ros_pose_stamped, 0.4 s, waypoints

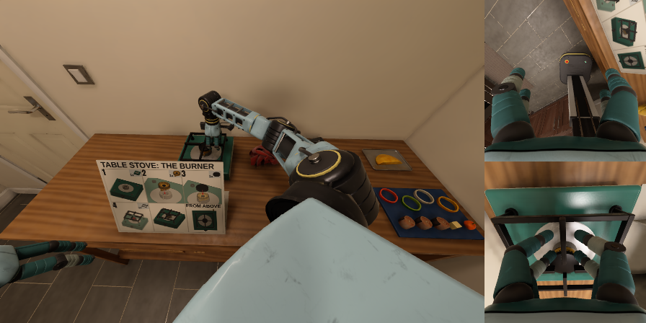R 548 -423 128, 3 3 -100, -56 83 1, 29, tips 19 -24 131, 19 21 130, -19 22 131, -19 -23 131. L 386 143 318, 0 0 -100, 0 -100 0, 112, tips 19 66 131, 19 -66 131, -19 -66 131, -19 66 131. Base. Head -52 50. Camera 102 -62 671, 39 -51 -77, -79 -62 0
right_pose: {position: {x: 0.5482, y: -0.4231, z: 0.1283}, orientation: {x: -0.293, y: 0.956, z: 0.011, w: 0.021}}
right_gripper: {position: 0.0287}
right_thumb: {thumb_x: 0.0186, thumb_y: -0.0242, thumb_z: 0.1309}
right_index: {index_x: 0.0186, index_y: 0.0207, index_z: 0.1304}
right_middle: {middle_x: -0.0186, middle_y: 0.0217, middle_z: 0.1310}
right_ring: {ring_x: -0.0186, ring_y: -0.0226, ring_z: 0.1311}
left_pose: {position: {x: 0.3855, y: 0.1427, z: 0.3176}, orientation: {x: -1.000, y: 0.000, z: 0.001, w: 0.000}}
left_gripper: {position: 0.1117}
left_thumb: {thumb_x: 0.0186, thumb_y: 0.0661, thumb_z: 0.1310}
left_index: {index_x: 0.0186, index_y: -0.0661, index_z: 0.1310}
left_middle: {middle_x: -0.0186, middle_y: -0.0661, middle_z: 0.1310}
left_ring: {ring_x: -0.0186, ring_y: 0.0662, ring_z: 0.1310}
base: {forward: 0.0000, left: 0.0000, turn_left: 0.000}
head: {pan: -0.908, tilt: 0.871}

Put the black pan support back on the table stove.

right_pose: {position: {x: 0.5490, y: -0.4230, z: 0.1272}, orientation: {x: -0.297, y: 0.954, z: 0.012, w: 0.020}}
right_gripper: {position: 0.0342}
right_thumb: {thumb_x: 0.0186, thumb_y: -0.0254, thumb_z: 0.1308}
right_index: {index_x: 0.0186, index_y: 0.0252, index_z: 0.1313}
right_middle: {middle_x: -0.0186, middle_y: 0.0257, middle_z: 0.1311}
right_ring: {ring_x: -0.0186, ring_y: -0.0253, ring_z: 0.1314}
left_pose: {position: {x: 0.3856, y: 0.1428, z: 0.3178}, orientation: {x: -1.000, y: 0.000, z: 0.000, w: 0.000}}
